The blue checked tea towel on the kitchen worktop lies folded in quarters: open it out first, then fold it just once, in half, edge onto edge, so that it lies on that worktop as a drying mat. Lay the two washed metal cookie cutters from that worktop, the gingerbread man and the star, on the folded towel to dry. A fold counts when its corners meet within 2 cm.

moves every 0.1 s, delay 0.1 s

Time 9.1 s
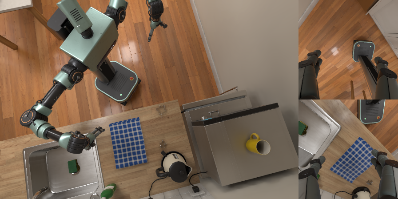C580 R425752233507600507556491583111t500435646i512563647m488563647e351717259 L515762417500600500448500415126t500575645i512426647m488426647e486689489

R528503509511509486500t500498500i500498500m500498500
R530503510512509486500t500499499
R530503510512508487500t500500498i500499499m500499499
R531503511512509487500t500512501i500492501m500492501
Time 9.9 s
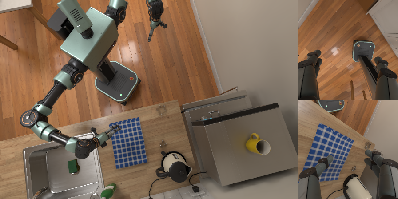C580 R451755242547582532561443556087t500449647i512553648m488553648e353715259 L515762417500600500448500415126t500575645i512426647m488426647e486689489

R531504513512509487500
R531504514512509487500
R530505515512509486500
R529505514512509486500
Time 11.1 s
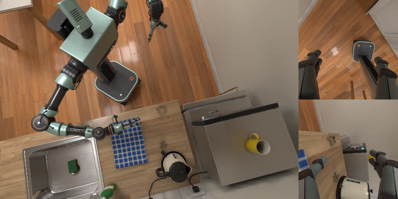C580 R484763260592525531528404494105t500438645i512560647m488560647e354733256 L515762417500600500448500415126t500575645i512426647m488426647e486689489

R503509513508510494500e496520503
R502511514510511495500e492531508 L499500501
R500514516511513495500e491542512
R498516517512514496500
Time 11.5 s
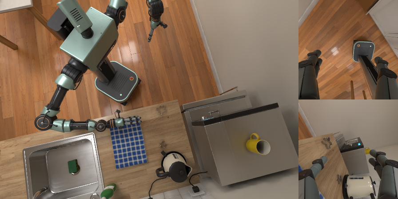C580 R486767265597513519517404476105t500438645i512560647m488560647e352742258 L515762417500600500448500415126t500575645i512426647m488426647e486689490

R496516517513514498500
R496514514513514500500e493550527
R498513512513513502500e497551530
R500513510513512505500e503552532
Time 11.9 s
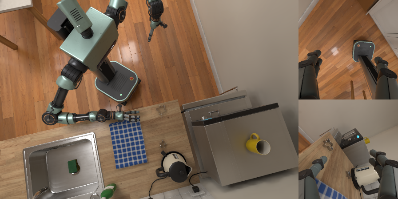C580 R485774270600509500508410456105t500438645i512560647m488560647e348763267 L515762417500600500448500415126t500575645i512426647m488426647e486689490

R503512508514510507500
R506510506515508508500
R510509505515505509500
R514508504516503510500
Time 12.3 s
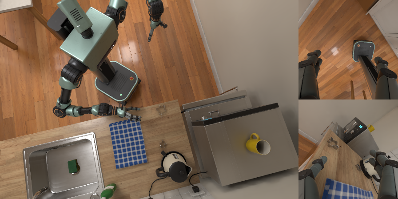C580 R487779273597520489509422438105t500438645i512560647m488560647e352784281 L515762417500600500448500415126t500575645i512426647m488426647e486689489

R517508503516502511500
R519507502516501511500
R521506502516500512500
R523505502515498513500
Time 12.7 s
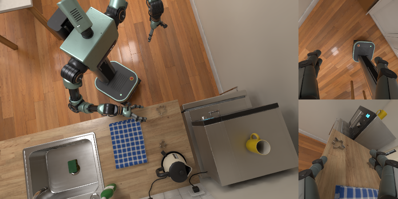C580 R495783274593537494518441421105t500438645i512560647m488560647e370799291 L515762417500600500448500415126t500575645i512426647m488426647e486689489

R524503502514498514500
R526501502513498514500
R527500503513498515500
R527499504512497516500
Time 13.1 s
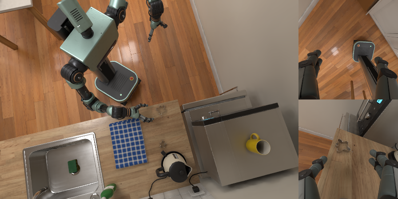C580 R506785276584554506530463412105t500438645i512560647m488560647e396804295 L515762417500600500448500415126t500575645i512426647m488426647e486689489

R526498504511497516500
R525497505510498516500
R523496505509498516500
R522495505508498515500
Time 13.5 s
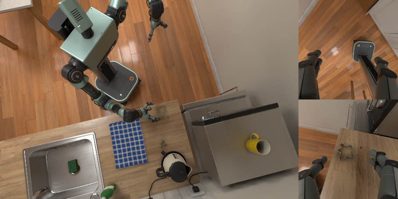C580 R517785278569570519540485409105t500438645i512560647m488560647e422797296 L515762417500600500448500415126t500575645i512426647m488426647e486689490

R519496505507498514500
R512496504505499509500
R504498501
R499499500500500501500
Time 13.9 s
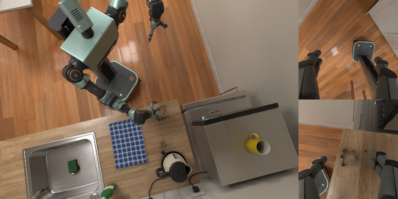C580 R524784280555579527543500410105t500438645i512560647m488560647e438787297 L516763417500600500448500415126t500575645i512426647m488426647e486689490

hold
hold
hold
hold
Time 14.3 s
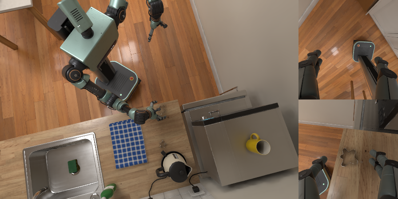C580 R524784280555579527543500410105t500438645i512560647m488560647e438787297 L515762417500600500448500415126t500575645i512426647m488426647e486689490

hold
R498498499
hold
hold
R498499500
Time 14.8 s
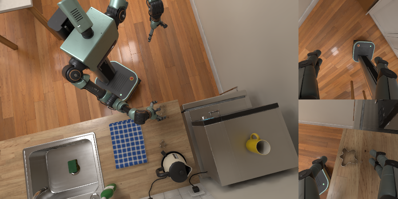C580 R524784280555579527543500410105t500438645i512560647m488560647e438787297 L515762417500600500448500415126t500575645i512426647m488426647e486689490

hold
R499500500t500507500i500495499m500495499
R503503501499502500500t500514500i500489499m500489499
R506506502498504501500t500512500i500489500m500489500
R507508503497505502500i500494500m500494500
R507509503497505502500t500503500i500494500m500494500
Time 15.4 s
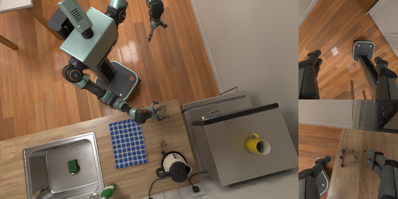C580 R525786280555580524541499409085t500450645i512551646m488551646e439787299 L515762417500600500448500415126t500575645i512426647m488426647e486689490

R506509503497505503500t500497501
R505509503497505503500t500495500i500499500m500499500
R504509502497504504500t500502500i500499500m500499500
R503510502497504504500t500510500i500492500m500492500
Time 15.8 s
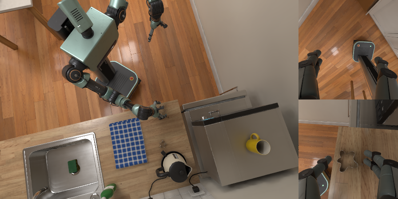C580 R528790281553583517534497406081t500449646i512546646m488546646e442788304 L515762417500600500448500415126t500575645i512426647m488426647e486689490

R502511503497504504500t500502500i500499500m500499500
R501513502498503504500t500501500
R500513501498503504500
R499514500499502503500
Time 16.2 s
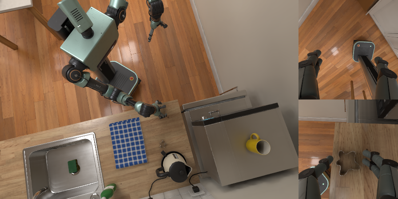C580 R530795282549586511530496405074t500453646i512544646m488544646e443788309 L515762417500600500448500415126t500575645i512426647m488426647e486689490

R499512500
R499508500
R498504500
R498501500
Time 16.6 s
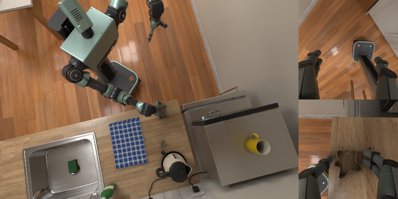C580 R530800282547588510528495404075t500453646i512545646m488545646e443789311 L515762417500600500448500415126t500575645i512426647m488426647e486689490

hold
hold
Rt500504500i500495500m500495500
hold
Rt500504500i500495500m500495500
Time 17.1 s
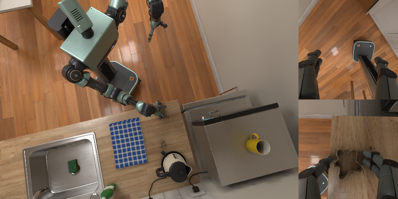C580 R530801282547588510528495404069t500456646i512542646m488542646e443789311 L515762417500600500448500415126t500575645i512426647m488426647e486689490

Rt500504500i500495500m500495500
Rt500504500i500495500m500495500
Rt500505500i500495500m500495500
Rt500505500i500495500m500495500
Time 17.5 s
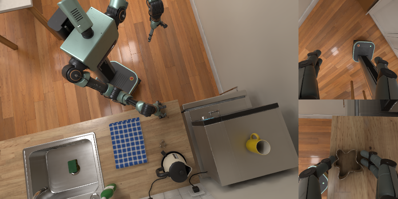C580 R530801282547588509528495404061t500460646i512537646m488539646e443789311 L515762417500600500448500415126t500575645i512426647m488426647e486689490

Rt500505500i500495500m500495500
Rt500505500i500495500m500495500
Rt500505500i500495500m500495500
Rt500505500i500495500m500495500
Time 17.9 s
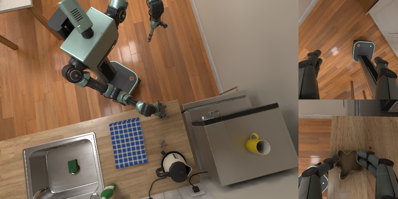C580 R530800282547588509528495404050t500466646i512532646m488534646e443789311 L515762417500600500448500415126t500575645i512426647m488426647e486689490

Rt500501500i500495500m500495500
Rt500502499i500499500m500499500
Rt500506498i500497499m500497499
Rt500511498i500494499m500494499
Rt500512497i500491498m500492498
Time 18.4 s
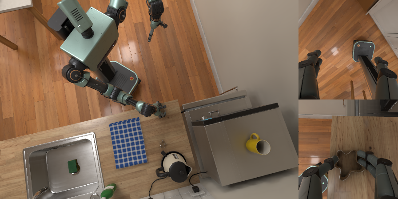C580 R530800282547588509528495404047t500468645i512530647m488532646e443789311 L515762417500600500448500415126t500575645i512426647m488426647e486689490

Rt500511498m500492499
Rt500511498i500490498m500492499
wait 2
R499495500502502499500
R498489499504504497500
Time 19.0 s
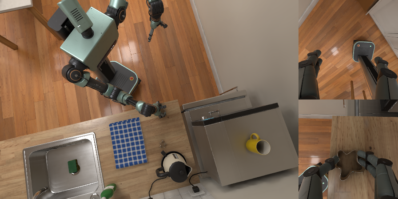C580 R530800282547588509528495404045t500469645i512530647m488531646e443789311 L515762417500600500448500415126t500575645i512426647m488426647e486689490

R496482494504506496500
R493477488504506496500t500510497i500490498m500491498
R488475478503507496500
R485478469502508497500
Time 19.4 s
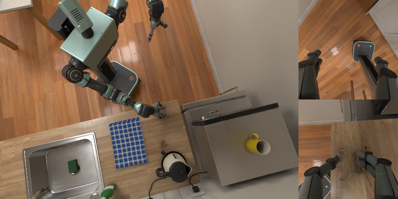C580 R529794280552585510521499402040t500472645i512528646m488530646e442789307 L515762417500600500448500415126t500575645i512426647m488426647e486689490

R482481461500509497500
R479483455498510498500
R478485452497510499500
R477486449496511500500
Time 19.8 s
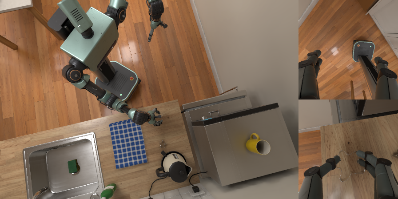C580 R522786265556583504508499400040t500472645i512528646m488530646e436787295 L515762417500600500448500415126t500575645i512426647m488426647e486689490

R478490449496512500500
R479492449496512501500
R479494448495512501500
R480495448495513501500
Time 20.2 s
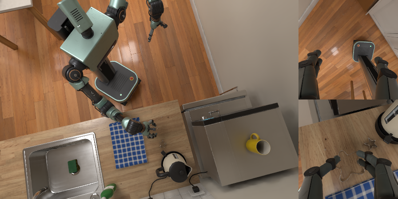C580 R513782243555583490492494401040t500472645i512528646m488530646e429783282 L515762417500600500448500415126t500575645i512426647m488426647e486689490

R481498447495513501500
R483500446496513501500
R484502447496513500500
R485504448496513500500
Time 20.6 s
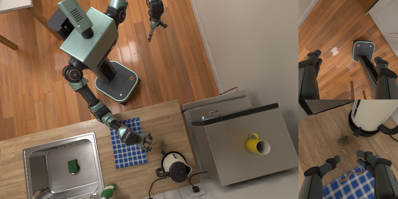C580 R506781220550583476474488404040t500472645i512528646m488530646e424778273 L515762417500600500448500415126t500575645i512426647m488426647e486689490

R487505450497513500500
R488507451498513500500
R489509453499513499500
R490511456500513499500
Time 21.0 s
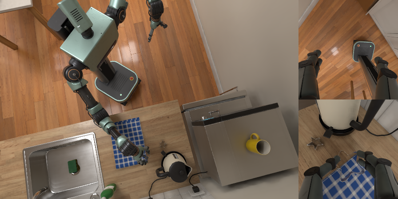C580 R501784198545582464457484411040t500472645i512528646m488530646e423772267 L515762417500600500448500415126t500575645i512426647m488426647e486689490

R492512461500512499500
R493512466501512498500
R495514472501512498500
R496516477502511498500
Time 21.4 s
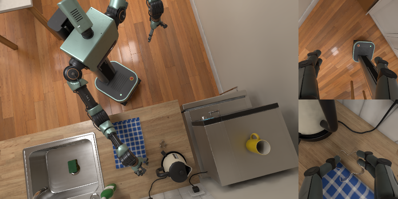C580 R497789180539582457441486420040t500472645i512528646m488530646e425763264 L515762417500600500448500415126t500575645i512426647m488426647e486689490

R499518484503510498500
R501517491504510498500
R502514497504509499500t500509498
R500510500504507499500
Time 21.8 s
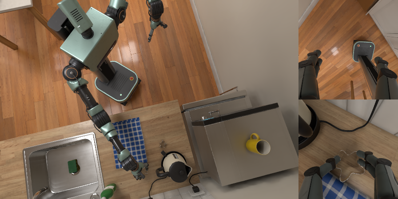C580 R496797172534583456429492430040t500472645i512528646m488530646e430753263 L515762417500600500448500415126t500575645i512426647m488426647e486689490

R499504502502504500500
R499501503501502500500
hold
hold
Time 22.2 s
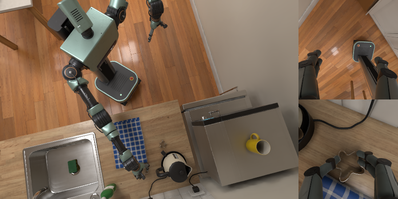C580 R497800172532584457425495435040t500472645i512528646m488530646e433747263 L515762417500600500448500415126t500575645i512426647m488426647e486689490

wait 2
R499499501499500500500t500505499i500495499m500496499
R499498501498500499500t500499500i500499500m500499500
R499496501497500499500t500498500i500502500m500502500
R498492502t500497500i500503500m500503500
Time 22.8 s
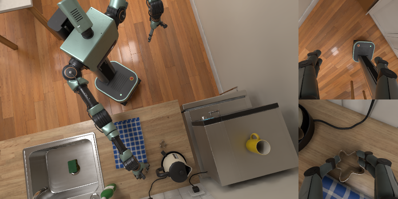C580 R497799172532584456425494435041t500471645i512528646m488530646e432750263 L515762417500600500448500415126t500575645i512426647m488426647e486689490

R498485504498500500500t500497500i500505500m500504500
R498479506498500500500t500492500i500509500m500507500
R501476513t500487500i500513500m500511500
R505475521501500501500i500511500
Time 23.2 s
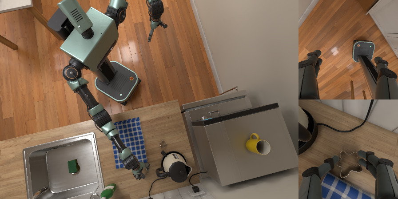C580 R497794173532582453425492435050t500466645i512533646m488535646e430756264 L515762417500600500448500415126t500575645i512426647m488426647e486689490

R513479532502499502500
R519483540502498502500
R525488546502498501500
R527492548503498501500
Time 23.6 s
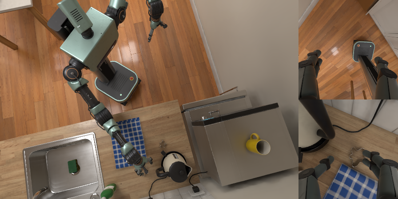C580 R502786185531584455426492434071t500456645i512543646m488543646e432761267 L515762417500600500448500415126t500575645i512426647m488426647e486689490

R528497549503498501500
R528499547502498500500
R527502542502498500500
R525504535
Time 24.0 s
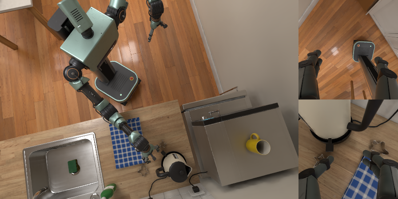C580 R513784205531585458427493431071t500456645i512543646m488544646e439767276 L515762417500600500448500415126t500575645i512426647m488426647e486689490

R523506528501499499500
R521507523501498499500
R517507518501498499500
R514506514
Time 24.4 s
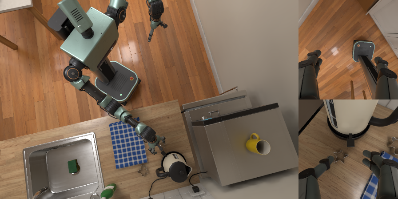C580 R524787218533586460429495430071t500456645i512543646m488544646e445768283 L515762417500600500448500415126t500575645i512426647m488426647e486689490

R508504507
R502501502
hold
R498499500
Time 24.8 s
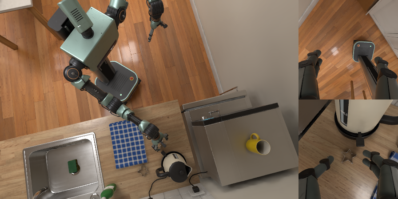C580 R528789221534586461430495429071t500456645i512543646m488544646e447768286 L515762417500600500448500415126t500575645i512426647m488426647e486689490

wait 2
R497502501
R496506501
R496509501500499500500
R497510500
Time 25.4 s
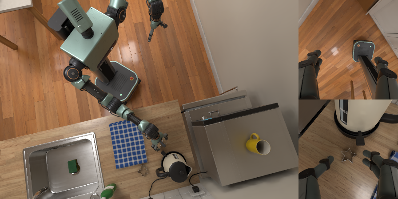C580 R527790222534586461430495429071t500456645i512543646m488544646e446769286 L515762417500600500448500415126t500575645i512426647m488426647e486689490

R498512500501499500500
R499513499500499500500
R501513498500499500500
R502512497500499499500
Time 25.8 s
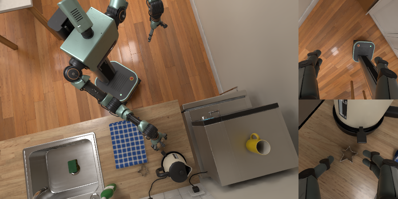C580 R527795221534586462431495428071t500456645i512543646m488544646e445771286 L515762417500600500448500415126t500575645i512426647m488426647e486689490

R502509497500499499500
R501507498
R500503499
hold
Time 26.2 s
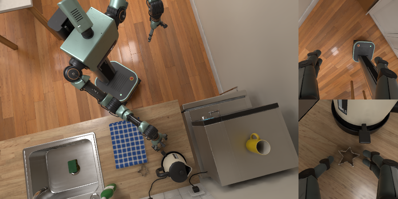C580 R528800220535586462431496427071t500456645i512543646m488544646e445771286 L515762417500600500448500415126t500575645i512426647m488426647e486689490

R499499500
hold
Rt500505500i500496500m500496500
Ri500495500m500495500
Rt500505500i500495500m500495500
